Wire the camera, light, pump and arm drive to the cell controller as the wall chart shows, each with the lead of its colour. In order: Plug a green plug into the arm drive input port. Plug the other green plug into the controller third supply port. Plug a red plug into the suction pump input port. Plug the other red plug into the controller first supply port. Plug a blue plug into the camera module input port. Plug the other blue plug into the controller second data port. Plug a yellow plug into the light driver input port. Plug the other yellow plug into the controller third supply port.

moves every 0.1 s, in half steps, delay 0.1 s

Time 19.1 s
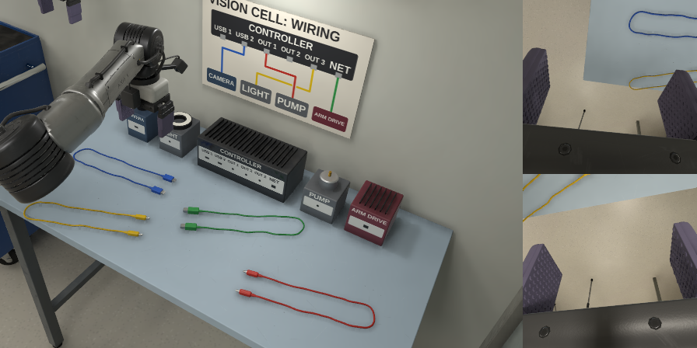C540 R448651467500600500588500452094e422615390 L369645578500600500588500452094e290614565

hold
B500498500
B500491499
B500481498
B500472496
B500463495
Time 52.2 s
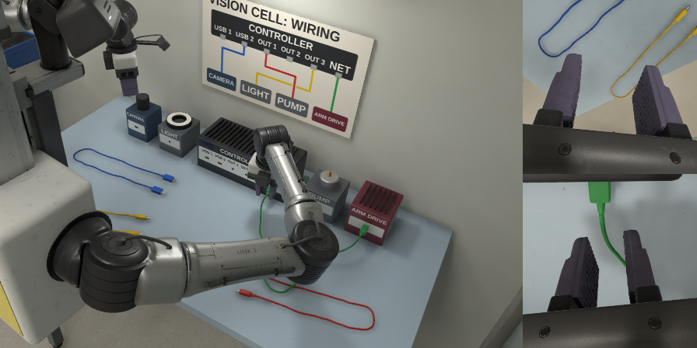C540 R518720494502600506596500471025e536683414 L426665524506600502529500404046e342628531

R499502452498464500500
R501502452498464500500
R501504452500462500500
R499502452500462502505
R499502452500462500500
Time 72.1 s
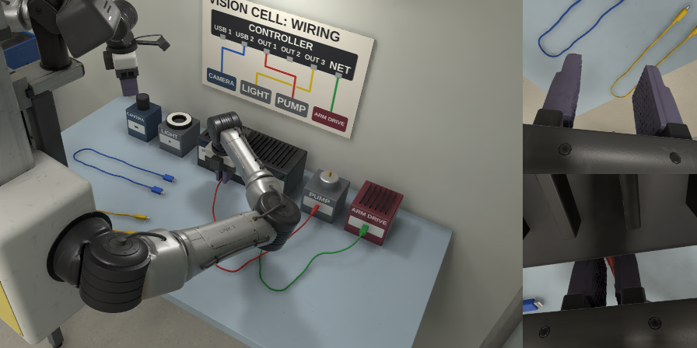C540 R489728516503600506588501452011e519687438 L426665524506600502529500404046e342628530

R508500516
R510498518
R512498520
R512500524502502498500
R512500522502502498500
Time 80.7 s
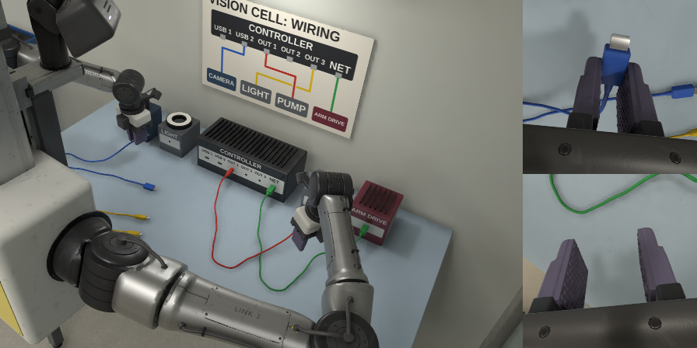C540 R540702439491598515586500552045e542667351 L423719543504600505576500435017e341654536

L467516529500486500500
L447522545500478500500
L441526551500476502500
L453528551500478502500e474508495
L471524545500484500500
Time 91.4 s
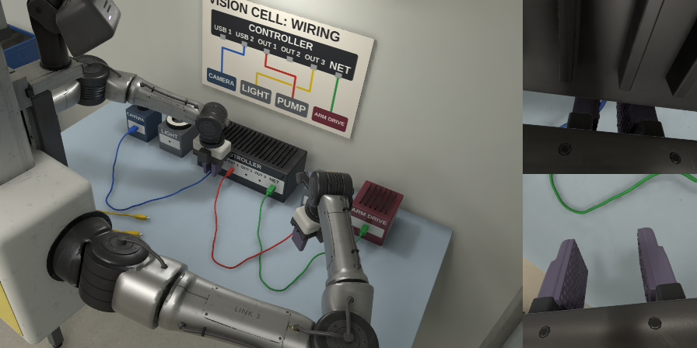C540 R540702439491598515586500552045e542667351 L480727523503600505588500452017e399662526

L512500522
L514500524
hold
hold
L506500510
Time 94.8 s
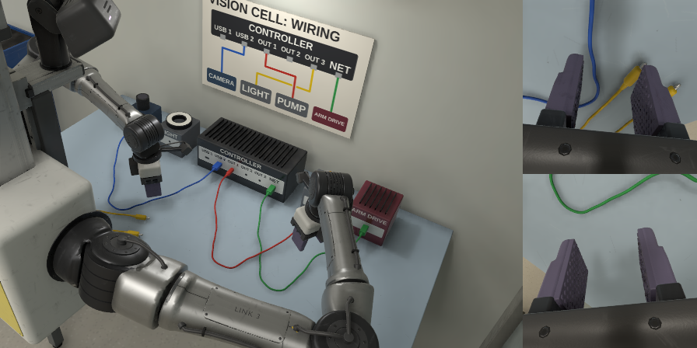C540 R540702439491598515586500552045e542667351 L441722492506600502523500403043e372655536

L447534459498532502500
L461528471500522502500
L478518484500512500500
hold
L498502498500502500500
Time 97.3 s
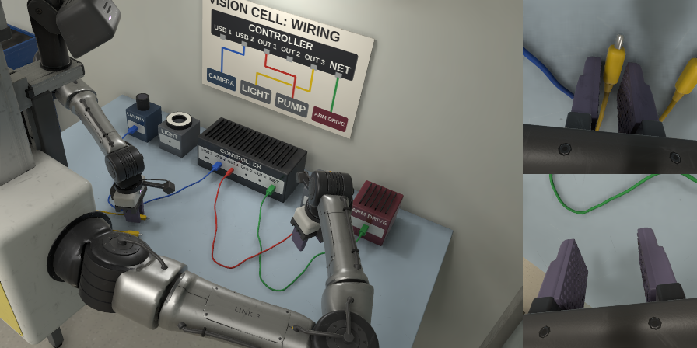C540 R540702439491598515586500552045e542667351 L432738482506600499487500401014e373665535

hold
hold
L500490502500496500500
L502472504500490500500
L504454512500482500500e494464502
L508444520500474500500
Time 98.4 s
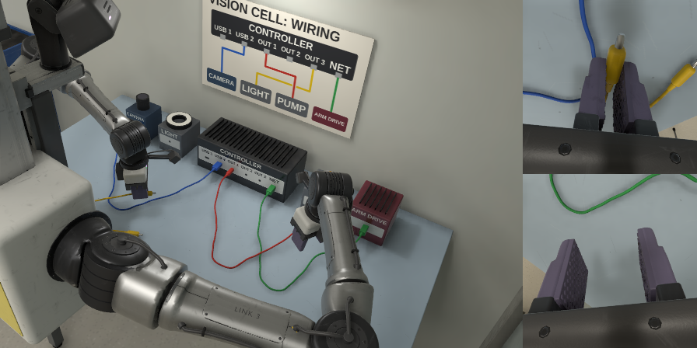C540 R540702439491598515586500552045e542667351 L435725490506600501516500401011e368656536

L525492561500462500500
L523492562502462500500
L523492560502464500500e498492500
L525492559500464500500e500488500
L525490559500464500500
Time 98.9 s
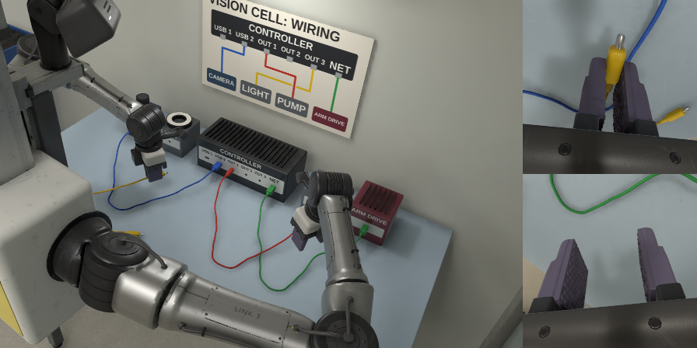C540 R540702439491598515586500552045e542667351 L442722507505600503551500414011e366655536

L523490558500466498500
L521492554502468498500
L517494546502472500500
L515494532500480500500
L508498518500488500500
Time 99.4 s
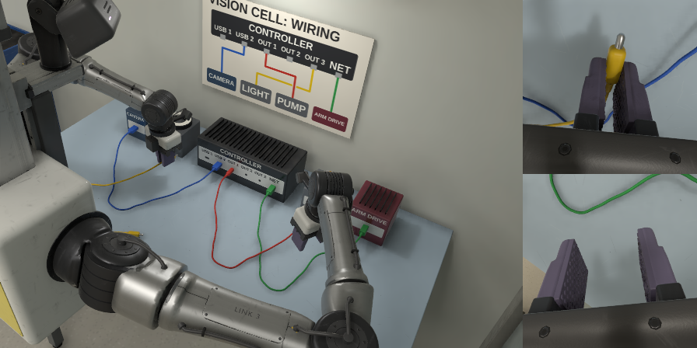C540 R540702439491598515586500552045e542667351 L447720522504600505574500433011e368655536

hold
L500500502
hold
hold
L486506516500494500500
L473516535500488500500
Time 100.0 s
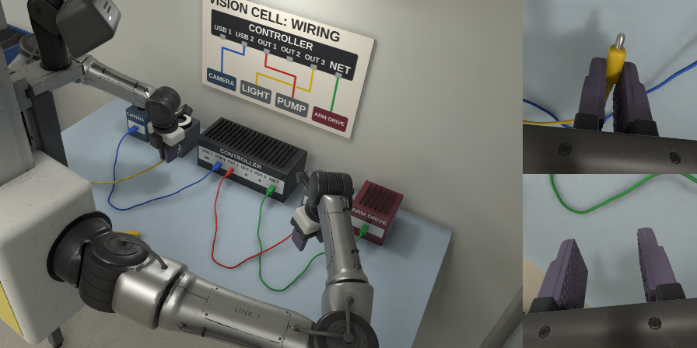C540 R540702439491598515586500552045e542667351 L448719524504600505578500437011e368655536

L457524555500482500500
L453528563500478500500e452512505
L461528561500480500500e462510503
L477524552502486500500e482510502
Re500508500 L495518538e498508498
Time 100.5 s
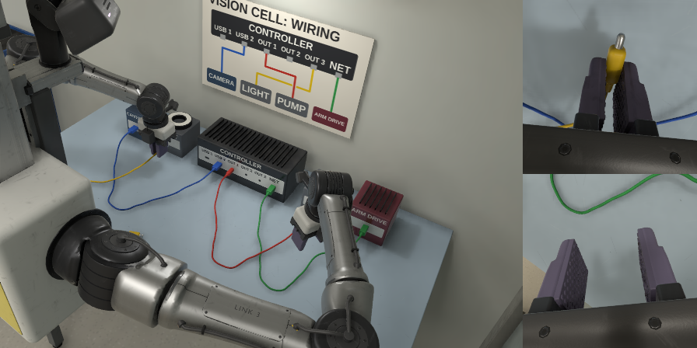C540 R540702439491598515586500552045e542666351 L439725537503600505587500450011e359657537

L507506526
L510502518
L508498514
L508500514
L510500516
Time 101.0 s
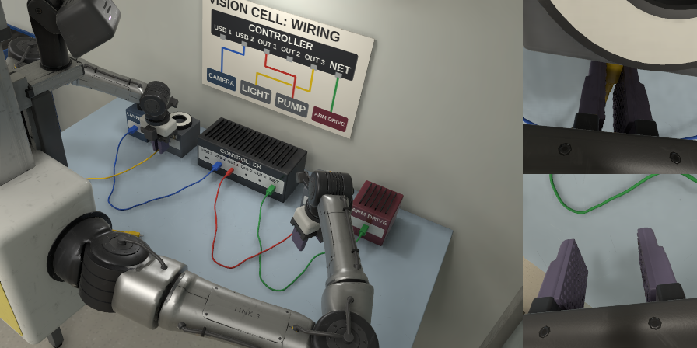C540 R540702439491598515586500552045e542667351 L439727544503600506588500452011e360659537

L512498520
L512498524
L512500522
L508500514
L504500510
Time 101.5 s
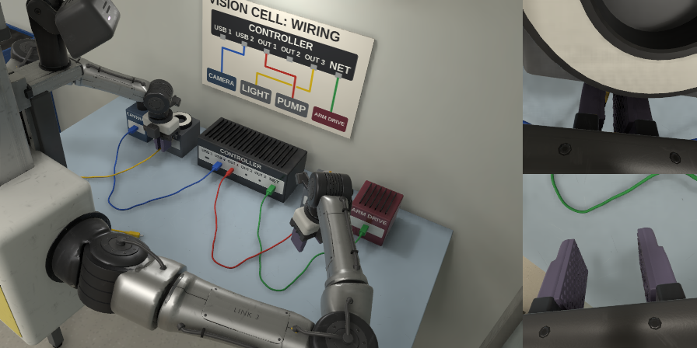C540 R540702439491598515586500552045e542667351 L441727547502600505588500452011e362659537

L502500504
L500498500
L500498498
hold
hold
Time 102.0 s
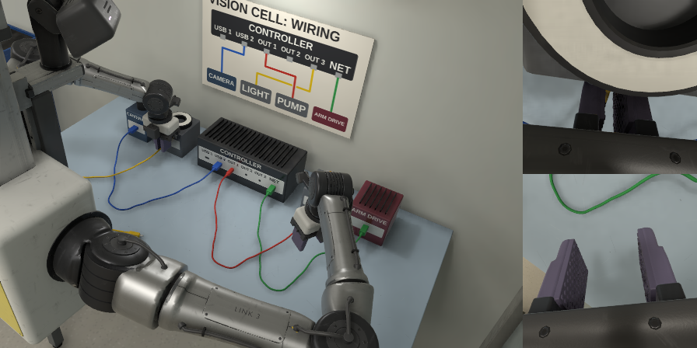C540 R540702439491598515586500552045e542667351 L441728547503600506588500452011e361660537

L500498498500500500510
hold
hold
hold
hold
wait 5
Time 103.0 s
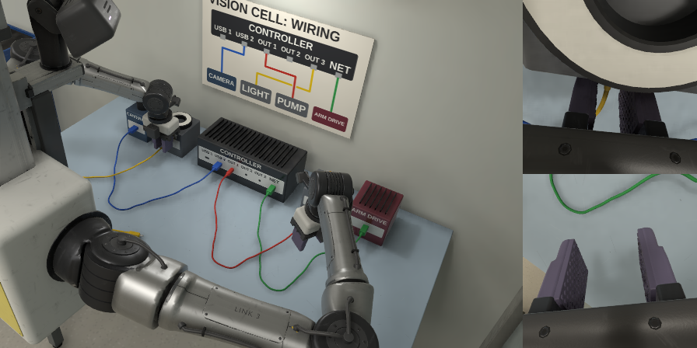C540 R540702439491598515586500552045e542667351 L441727546503600506588500452021e361659537

L496490496500502500500
L492474486500506500500
L487462468500514500503
L485462446500524500500e478476500
L484474426498532500506e482476498
Re500504500 L486490414498536500500
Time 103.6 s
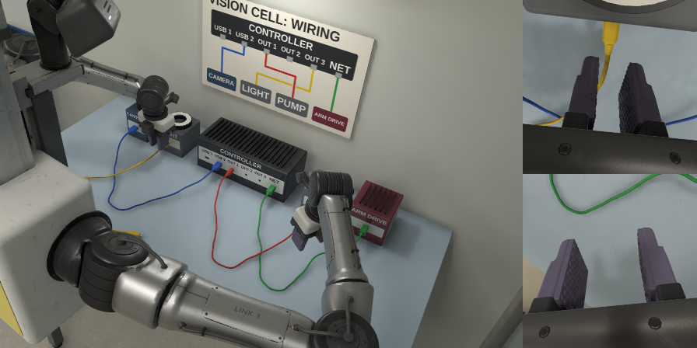C540 R540702439491598515586500552045e542667351 L438721540503600506583500444021e357656537

L486502410500538500508
L486500410500538500500
L486508410498538502504
L486504410498538500500
L486504410500538500503
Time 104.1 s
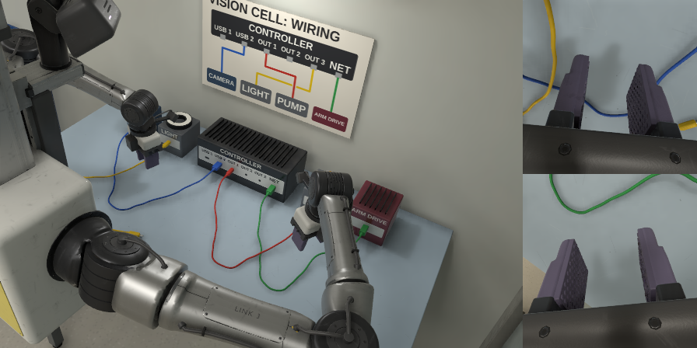C540 R540702439491598515586500552045e542667351 L435720517505600504559500419036e356653537

L486504410500536500500
L488504410498536500504
L486504410498538500500
L486508410500538500503e546502495
L486512410500536502500e554504495
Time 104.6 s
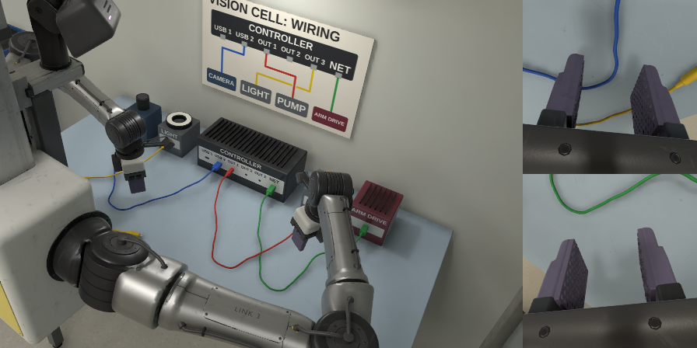C540 R540702439491598515586500552045e542667351 L431721493506600502529500404043e363655537

L488520412500536502500e560516493
L486532416498534500500e560528489
Re500498500 L489536430498528500500
L491528450500520500500
L495518472500512500500
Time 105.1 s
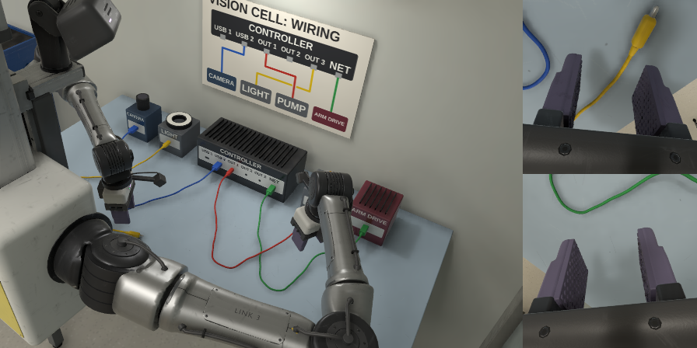C540 R540702439491598515586500552045e542668351 L428727471506600500498500400046e378659534

hold
hold
hold
hold
L506506500500506500491
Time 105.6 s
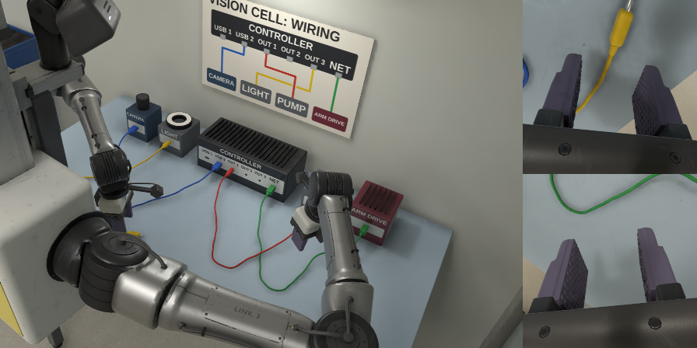C540 R540702439491598515586500552045e542667351 L427730468506600500493500400046e381661534

L510512498500510500480
L514516496500512500500
L514518498500512500476
L510522498500510500500
L506528498500506500500
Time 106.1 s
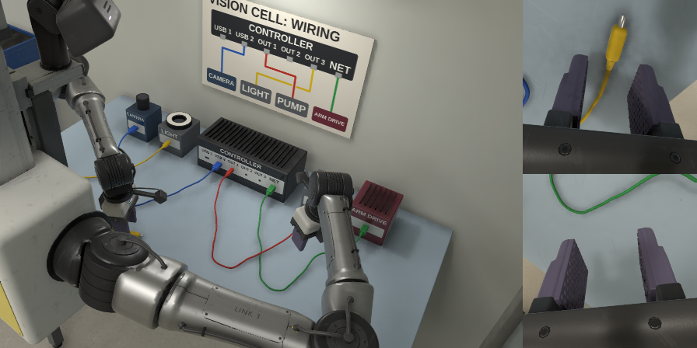C540 R540702439491598515586500552045e542667351 L430733467506600499485500401032e383663533

L504524500500504500500
L502518500
L500510500
hold
hold
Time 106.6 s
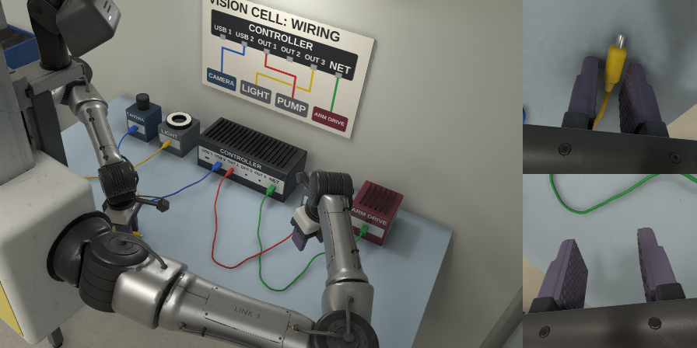C540 R540702439491598515586500552045e542667351 L431738467506600499481500402022e385667532

L500498500500500500479
hold
hold
hold
hold
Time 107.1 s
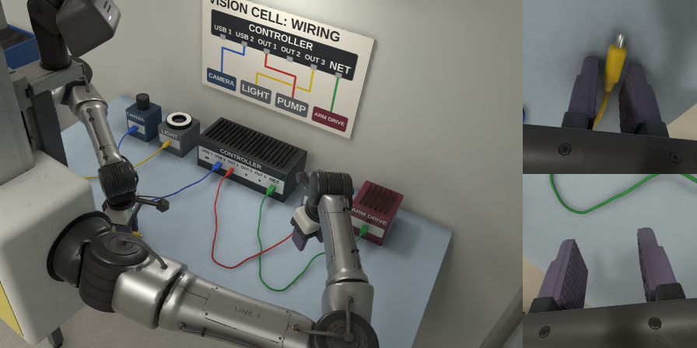C540 R540702439491598515586500552045e542667351 L431738467506600499481500402019e385667532

hold
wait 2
L500498500500498500500
L504482502500492500500
L510462506500484500500
L520446514500476500500
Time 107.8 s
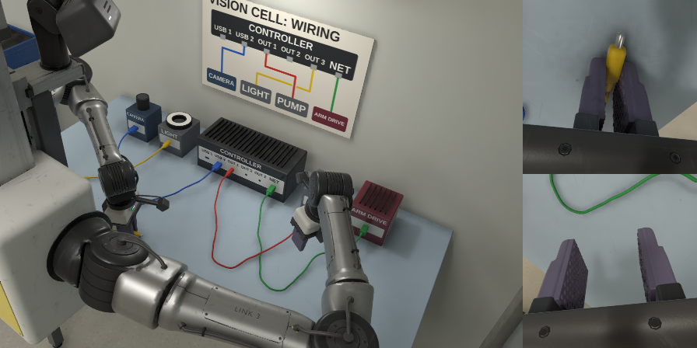C540 R540702439491598515586500552045e542667351 L431736467506600499484500401011e385666532

L534440523500468500500
L555452535500464500500
L573470545500462500500e514476496
L583482550500462500500
L587486552500462500500
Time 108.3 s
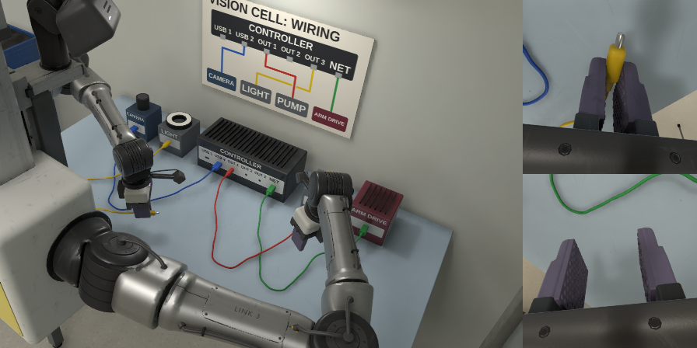C540 R540702439491598515586500552045e542667351 L442724474506600501512500401011e386658532

L587488552502462498500
L585488552502462498500
L585488552500462498500
L587488552500462500500e544494479
L587488554502462500500
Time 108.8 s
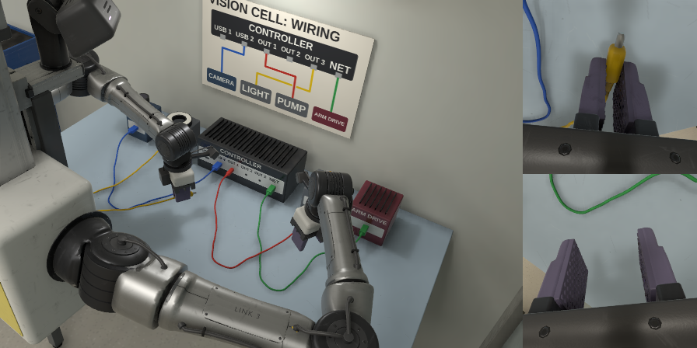C540 R540702439491598515586500552045e542667351 L465721488505600502545500411011e394658529

L587488552502462500500
L583488550500464498500
L575490546500468498500
L557492535502476500500
L538496523502484500500
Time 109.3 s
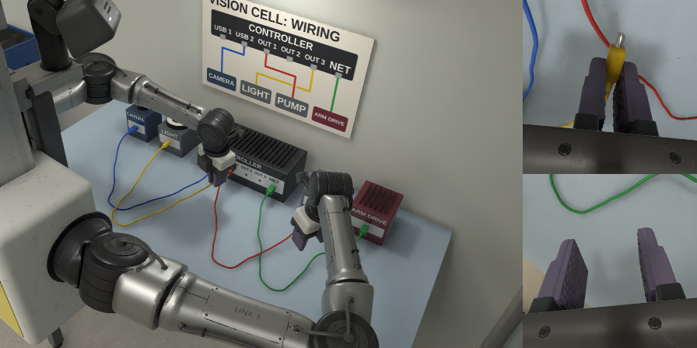C540 R540702439491598515586500552045e542667351 L486717502504600504572500431011e407658522

L518498512502492498500
hold
L500500500
hold
L504502498500498500500
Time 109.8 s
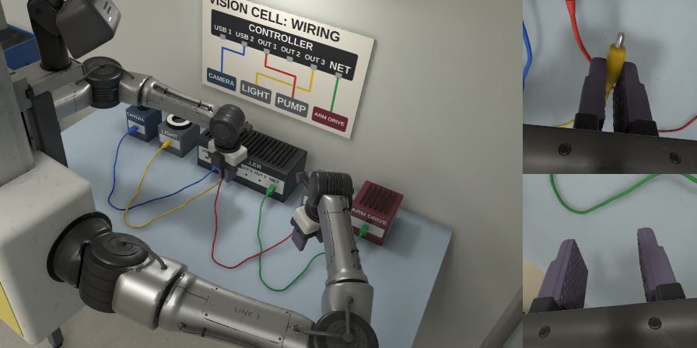C540 R540702439491598515586500552045e542667351 L491717505504600505577500436011e410659519

L520508494500492500500
L540518489500486500500e539508469
L562526485500478500500e557516451
L572530485500476500500e569522437
L556536493500482500500e551530447
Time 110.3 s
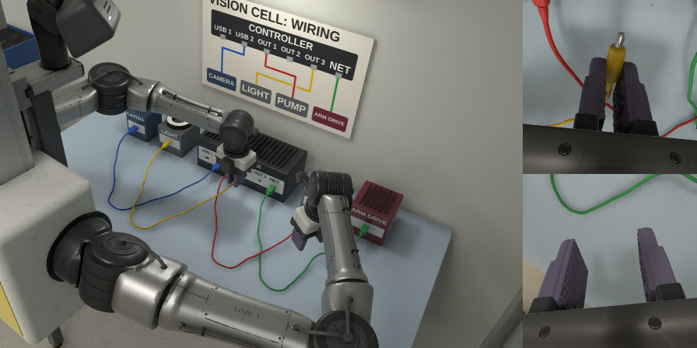C540 R540702439491598515586500552045e542667351 L499720503503600505583500444011e418661513

L536534505502490498500
L518528518
L510512518
L508504518500500500500
L508502514
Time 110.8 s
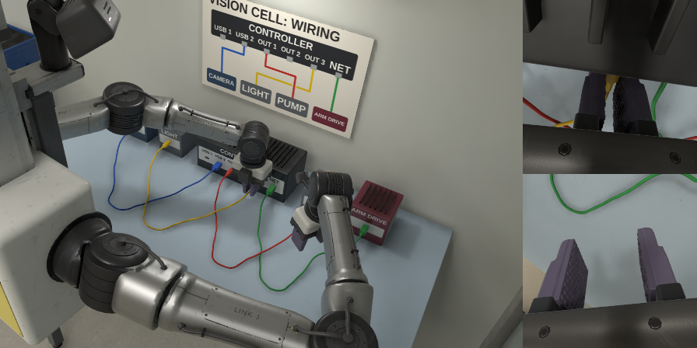C540 R540702439491598515586500552045e542667351 L508727505503600506588500452011e426667504

L508500514
L510500516
L512500520
L514500524
hold
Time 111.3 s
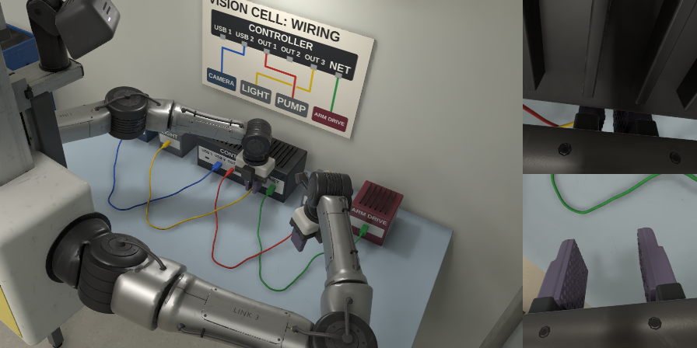C540 R540702439491598515586500552045e542667351 L510727508502600505588501452011e429668501

hold
L506500508
L502500504
L502500500
L500500498
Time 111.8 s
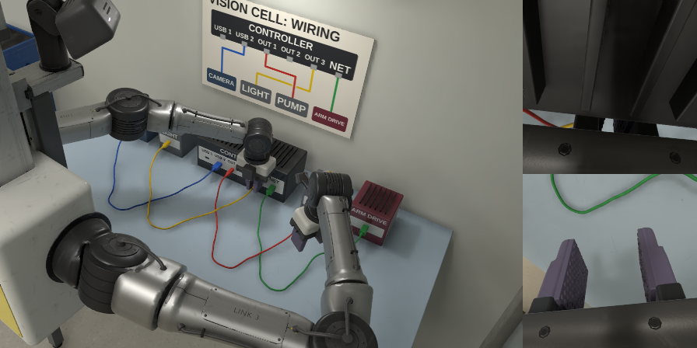C540 R540702439491598515586500552045e542667351 L510727509502600505588501452011e429668501

hold
hold
hold
L500500498500500500510
hold
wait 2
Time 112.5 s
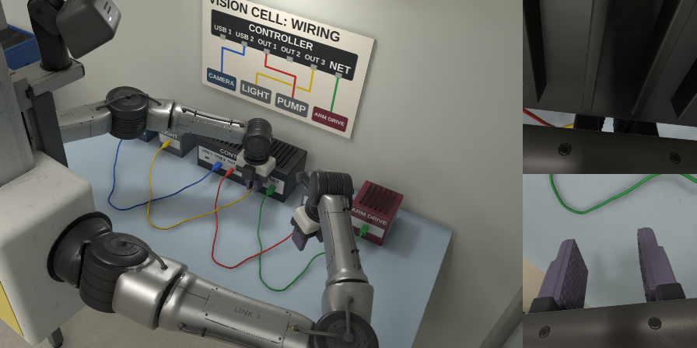C540 R540702439491598515586500552045e542667351 L510727508503600506588500452012e428668502

hold
hold
L498490498
L494474488
L488456476500500500505
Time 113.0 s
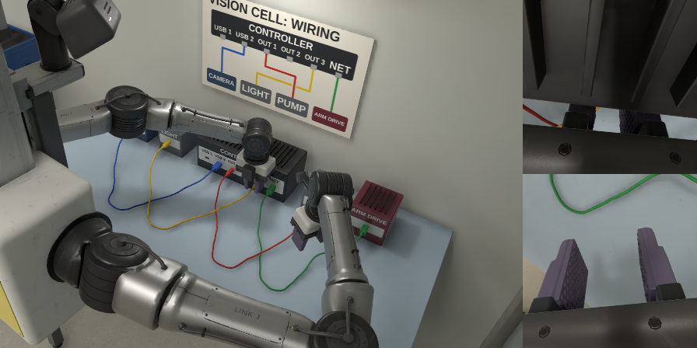C540 R540702439491598515586500552045e542667351 L510727508503600506588500452021e428668502

L479440464e481454526
L473430451500500500514e479448526
L467430443e478450524
L467434437498500500515e480452518
L467440441
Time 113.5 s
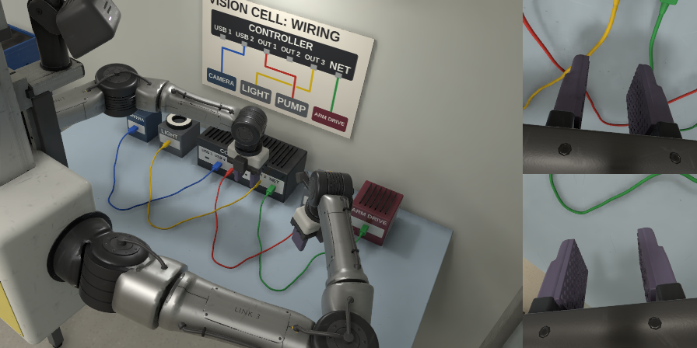C540 R540702439491598515586500552045e542667351 L504710496503600506588500452039e423657508

L473450453498500502503
L481464466
L490478480
L496492490
hold
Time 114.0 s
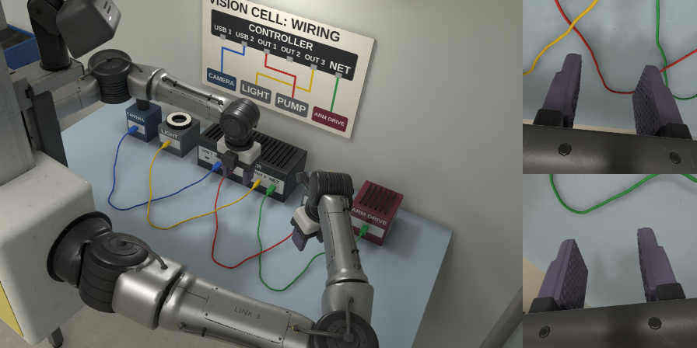C540 R540702439491598515586500552045e542667351 L498700486503600506588500452046e420649510

L500502500500500500500
hold
L500500500
hold
hold
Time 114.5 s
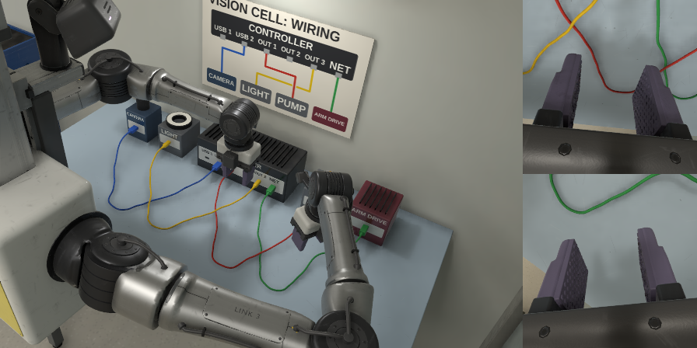C540 R540702439491598515586500552045e542667351 L498700486503600506588500452046e420649510

hold
hold
hold
hold
hold
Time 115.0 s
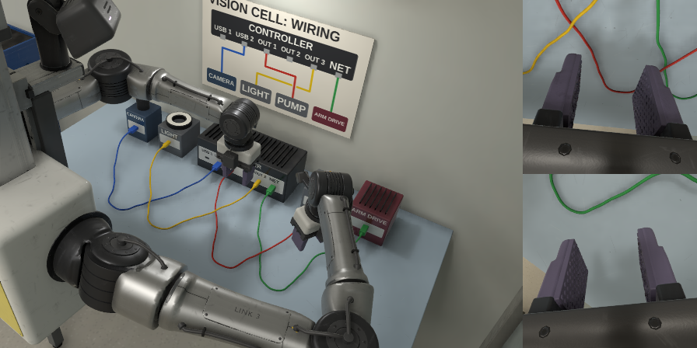C540 R540702439491598515586500552045e542667351 L498700486503600505588500452046e420649510

done
